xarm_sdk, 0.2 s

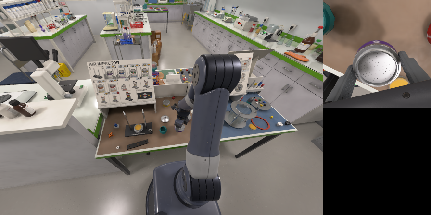R 409 -28 75, 0 0 -100, 77 -63 0, 71. Base. Head -6 49. Camera 19 145 751, 65 -7 -75, -11 -99 0
arm.set_servo_cartesian([408.7, -28.4, 74.6, 180.0, 0.2, 50.6])
arm.set_gripper_position(550)
base.move(0.0, 0.0, 0.0)
head.move(-6.1, 49.0)

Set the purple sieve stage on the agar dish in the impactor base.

arm.set_servo_cartesian([409.3, -29.1, 115.0, 179.9, 0.1, 50.6])
arm.set_gripper_position(503)
base.move(0.0, 0.2, 0.0)
